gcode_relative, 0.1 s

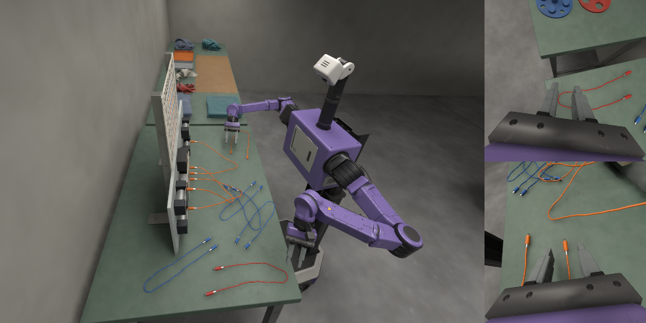R 343 -412 59, 26 70 -67, 94 -34 0, 46. L 395 448 164, 30 44 -85, 82 -57 0, 28. Base. Camera 771 780 954, -31 -71 -64, -94 33 8

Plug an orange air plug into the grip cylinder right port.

G4 P0
